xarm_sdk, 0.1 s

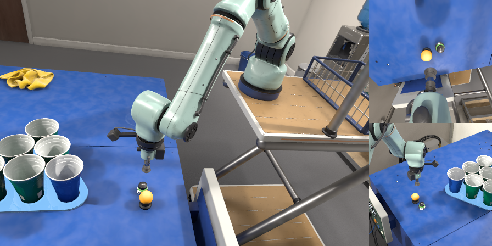R 728 314 137, -1 -1 -100, 0 -100 1, 40. Camera 792 814 677, -22 -78 -58, -97 15 17
arm.set_servo_cartesian([728.4, 314.2, 137.5, 179.7, 0.4, 0.0])
arm.set_gripper_position(850)

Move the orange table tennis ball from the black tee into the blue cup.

arm.set_servo_cartesian([730.3, 322.4, 112.1, 180.0, 0.1, 0.0])
